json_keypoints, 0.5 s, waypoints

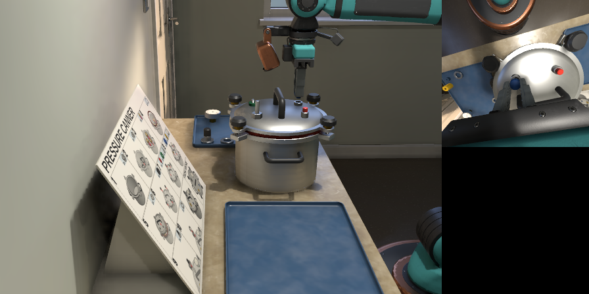R 513 -49 1074, 0 0 -100, 10 100 0, 20. Camera 820 1115 1439, -9 -91 -40, -100 9 0
{"arm": {"points": [513.3, -49.5, 1193.9, 511.3, -69.3, 1073.9, 515.2, -29.3, 1073.9]}}

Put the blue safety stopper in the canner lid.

{"arm": {"points": [512.0, -49.3, 1172.9, 510.9, -59.0, 1052.9, 512.9, -39.1, 1052.9]}}
